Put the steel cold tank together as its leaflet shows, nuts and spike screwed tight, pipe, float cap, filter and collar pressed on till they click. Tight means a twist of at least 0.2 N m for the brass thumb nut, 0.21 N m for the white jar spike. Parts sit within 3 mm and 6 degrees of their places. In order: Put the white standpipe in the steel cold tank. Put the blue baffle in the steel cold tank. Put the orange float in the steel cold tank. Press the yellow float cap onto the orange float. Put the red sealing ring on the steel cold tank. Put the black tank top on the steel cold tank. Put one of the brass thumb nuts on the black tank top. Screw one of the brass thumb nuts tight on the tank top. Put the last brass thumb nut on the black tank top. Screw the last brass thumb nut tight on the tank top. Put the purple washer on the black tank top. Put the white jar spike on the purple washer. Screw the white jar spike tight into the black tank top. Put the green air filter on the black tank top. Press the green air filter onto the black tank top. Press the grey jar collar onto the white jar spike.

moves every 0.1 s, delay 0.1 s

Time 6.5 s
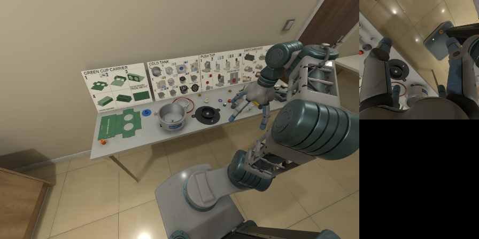C551 R580605347500600500410500457160t500407658i593500658m500593658r407500658e563548283

hold
B500500497
B500500491
B500500481
B500500471
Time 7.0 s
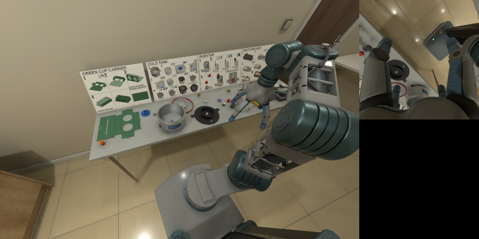C551 R580605347500600500410500457160t500407658i593500658m500593658r407500658e563548284

B500500462
B500500454
R501500499 B501500446
B501500439
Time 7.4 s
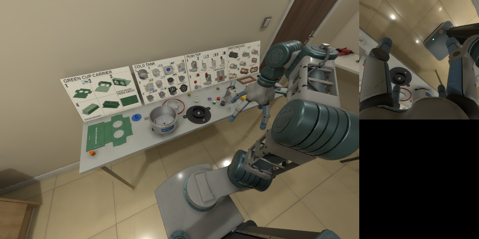C551 R580605347500600500410500457160t500407658i593500658m500593658r407500658e563548284

B500500434
B500500429
B501500425
B501500421
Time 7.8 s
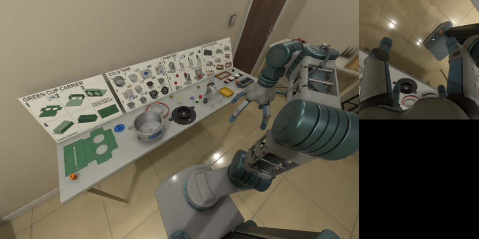C551 R580605347500600500410500457160t500407658i593500658m500593658r407500658e563548284

B500500420
B500500419
B501500419
B501500420
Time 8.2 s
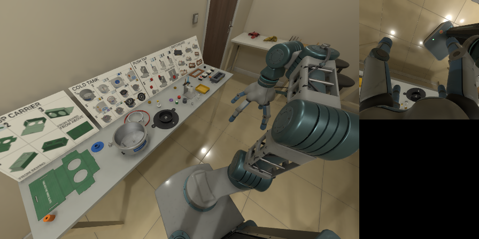C551 R580605347500600500410500457160t500407658i593500658m500593658r407500658e562548284

B500500423
B500500427
B500500431
B501500437
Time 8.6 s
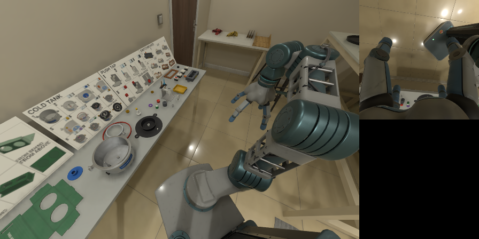C551 R580605347500600500410500457160t500407658i593500658m500593658r407500658e563548284

B501500444
B500500452
B500500460
B500500469
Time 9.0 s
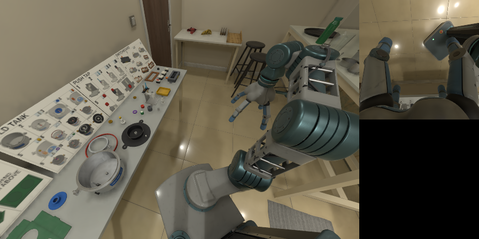C551 R580605347500600500410500457160t500407658i593500658m500593658r407500658e563548284

R499500501 B500500477
B500500487
B502500497
R499500501 B509500512
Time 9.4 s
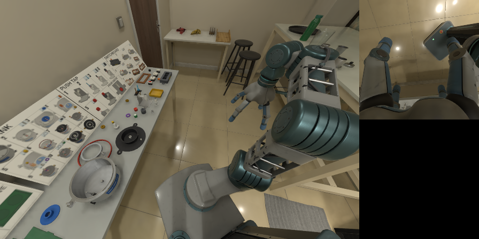C551 R580605347500600500410500457160t500407658i593500658m500593658r407500658e563548283

B520501528
B532501545
R498500502 B542502556
B548503564
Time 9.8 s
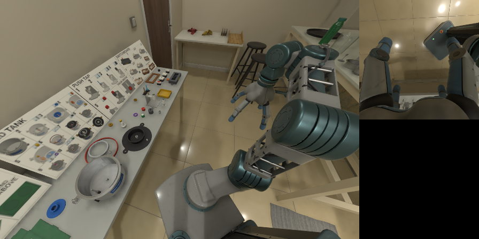C551 R580605347500600500410500457160t500407658i593500658m500593658r407500658e564548281

B550503568
B549503565
B545503559
B537502548
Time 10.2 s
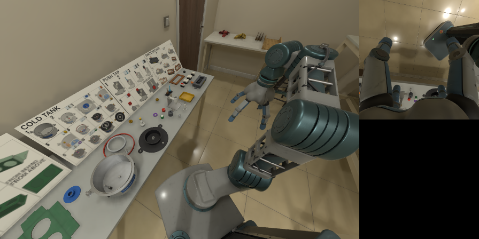C551 R579605347500600500410500457160t500407658i593500658m500593658r407500658e563548283

B526501532
B514501516
hold
hold
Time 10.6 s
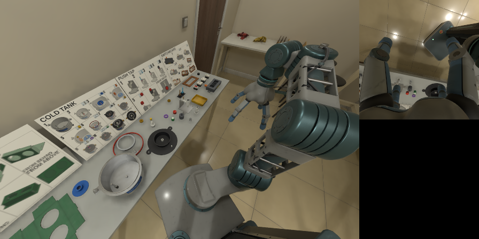C551 R580605347500600500410500457160t500407658i593500658m500593658r407500658e563548283

R501500499
hold
hold
R500500501t500501500i499500500m500499500r501500500 B500500500
R496502506t500512500i488500500m500488500r512500500e480502503
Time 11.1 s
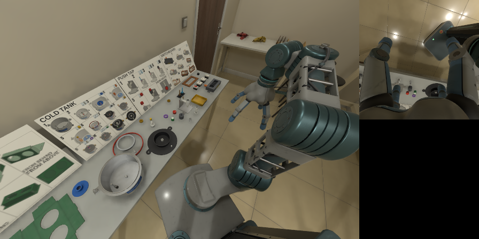C551 R580605347500600500410500457160t500407658i593500658m500593658r407500658e563548283

R491504512e462504508
R486505515t500511500i489500500m500489500r511500500e455505513
R485504517500501499500t500510499i490500499m500490499r510500499e451506519
R483505519500502499500t500511500i489500500m500489500r511500500e456504521
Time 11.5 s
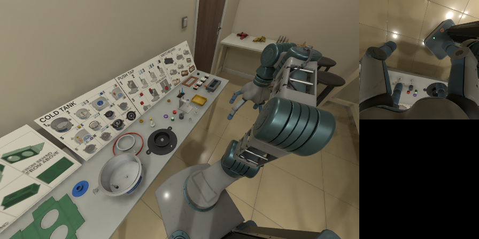C551 R577607351499600500410499457144t500419658i582500658m500582658r418500658e552550286

R478506521500502499500t500511500i489500500m500489500r511500500e472502518
R477505523500503499500t500512500i489500500m500489500r511500500e488499515
R475511532500504499500t500511500i489500500m500489500r511500500
R470516541500504499500t500511500i489500500m500489500r511500500
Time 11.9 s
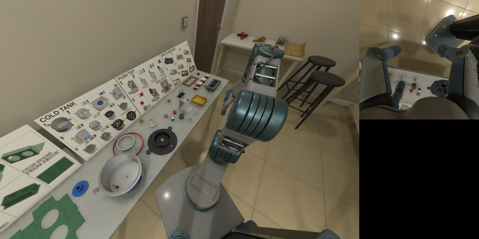C551 R569610360499600500408499460118t500432658i570500658m500570658r430500658e540550295

R467519543500504500500t500512500i489500500m500489500r511500500
R468518540501505500500t500512500i489500500m500489500r511500500
R468517540501505500500t500512500i488500500m500489500r512500500
R467518541501505500500t500512500i488500500m500488500r512500500
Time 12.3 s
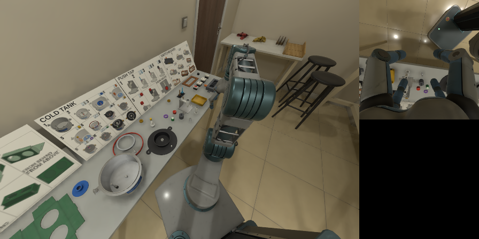C551 R556617377500600499406500466091t500447658i557500658m500557658r443500658e539549307

R467520541501505500500t500512500i488500500m500488500r512500500
R468523540501505500500t500513500i487500500m500487500r513500500
R469527539501505500500t500506500i487500500m500487500r513500500
R472531536501504501500t500506500i492500500m500489500r508500500
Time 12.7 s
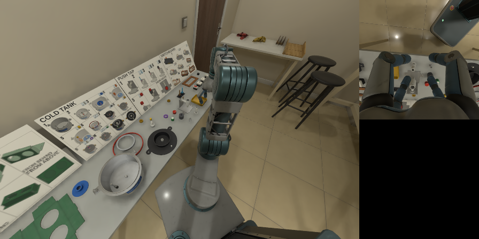C551 R543625393500600499404500473062t500462658i543500658m500543658r457500658e535549323

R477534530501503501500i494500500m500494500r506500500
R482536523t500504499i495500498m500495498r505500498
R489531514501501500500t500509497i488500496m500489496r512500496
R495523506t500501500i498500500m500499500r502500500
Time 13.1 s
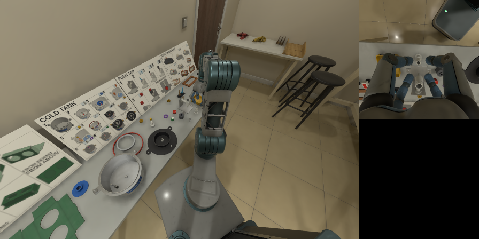C551 R533639406500600499403500477046t500468658i534500658m500533658r466500658e532553338

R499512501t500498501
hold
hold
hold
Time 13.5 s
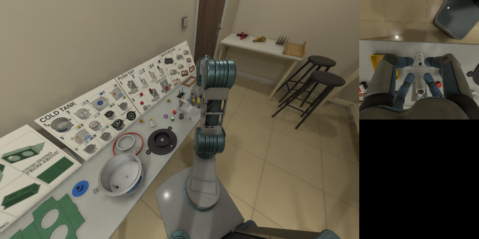C551 R531646408500600499403500478043t500469658i531500657m500531657r469500657e531554341

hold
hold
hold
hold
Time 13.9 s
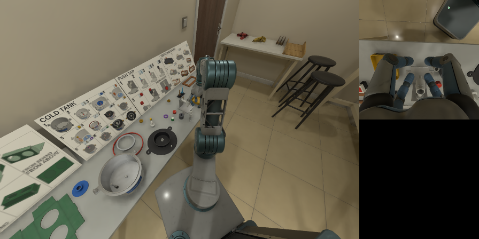C551 R531645408500600500403500478045t500468658i531500658m500532658r469500658e531554341

hold
R493497494500507500500
R485494489500516500500
R478493483500528500500
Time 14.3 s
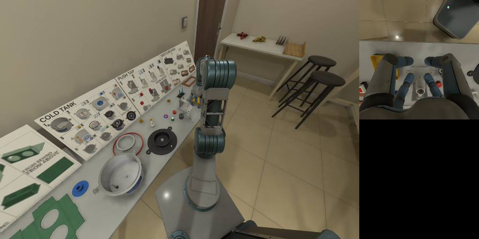C551 R530645407500600500402500481045t500468658i531500658m500532658r469500658e530553340

R475494481500537500500
R476496481500539500500
R478499483499535500500
R484506487499523500500
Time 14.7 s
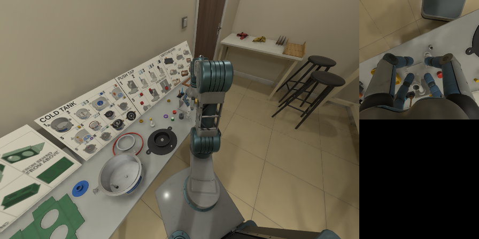C551 R521643400500600501404500528045t500468658i531500658m500532658r469500658e525551332

R490510492499511500500
R495508497500504500500
R498503499
hold
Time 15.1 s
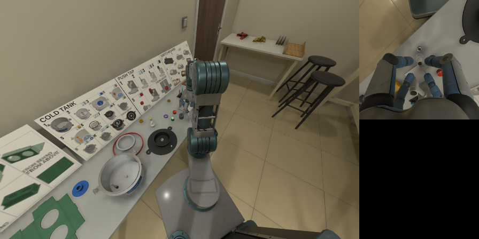C551 R516646396500600500413500549045t500468658i531500658m500532658r469500658e521550330

hold
R500507499
R500514499
R500520500
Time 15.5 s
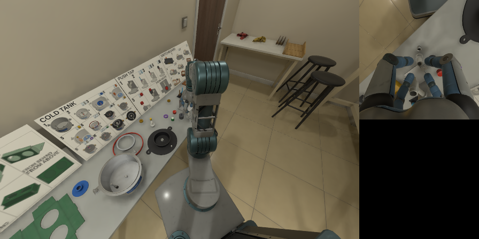C551 R516646396500600500413500549045t500468658i531500658m500532658r469500658e521550331

R499522501
R499519500
R500514500
hold
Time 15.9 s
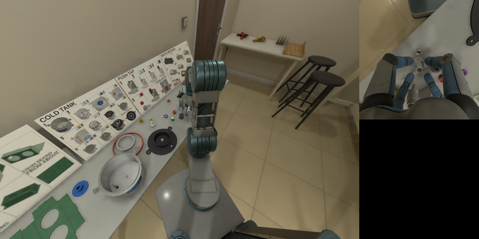C551 R516655396500600500413500549045t500468658i531500658m500532658r469500658e521551335

R501502500
R500500500
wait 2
Rt500506500i495500500m500495500r505500500
hold
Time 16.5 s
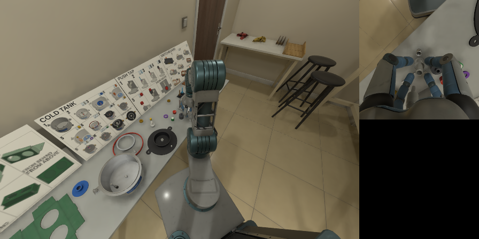C551 R516657396500600500413500549045t500468658i531500658m500532658r469500658e521552336

Rt500506500i495500500m500494500r505500500
Rt500506500i495500500m500494500r506500500
Rt500506500i495500500m500495500r505500500
Rt500506500i495500500m500494500r505500500
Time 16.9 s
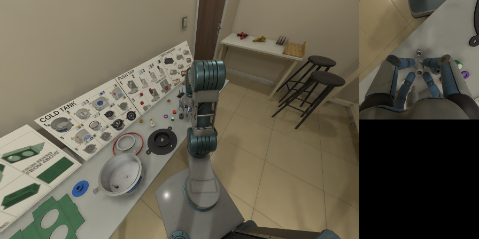C551 R516657396500600500413500549032t500475658i526500658m500526658r474500658e521552336

Rt500506500i495500500m500494500r506500500
Rt500506500i495500500m500494500r505500500
Rt500506500i495500500m500494500r506500500
Rt500506500i495500500m500494500r506500500
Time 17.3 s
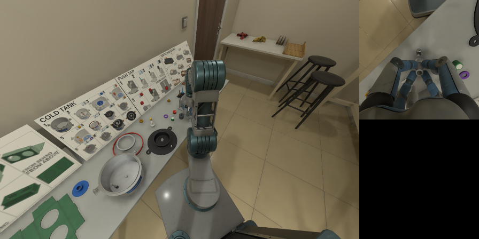C551 R516657396500600500413500549017t500483658i520500658m500519658r480500658e521552336

Rt500501500i494500500m500499500r506500500
Rt500503499i498500500m500497499r501500500
Rt500511493i486500492m500484491r514500492
Rt500520488i474500483m500471482r526500483
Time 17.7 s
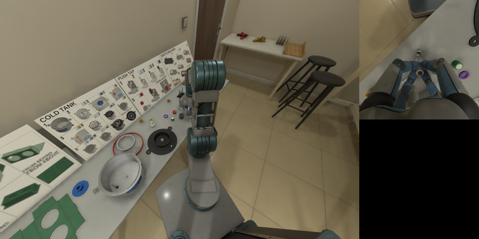C551 R516657396500600500413500549014t500484659i517500659m500518659r484500659e521552336

Rt500525484i465500475m500463474r534500475
Ri467500476
hold
Rr532500477
hold
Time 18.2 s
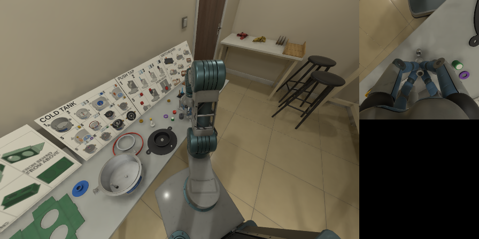C551 R516657396500600500413500549010t500487657i516500657m500516658r486500657e521552336

hold
R500486500
R499472499
R496457494
R491451489
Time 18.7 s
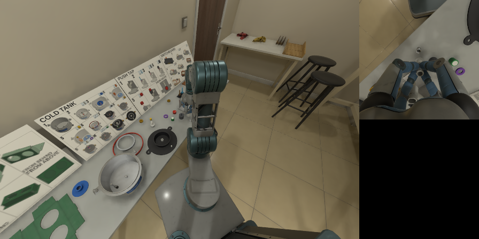C551 R515649395500600500413500549010t500487657i516500657m500516658r486500657e521551333

R484452482500498500500
R478458474499496500500
R472469465499494500500
R467478459499492500500
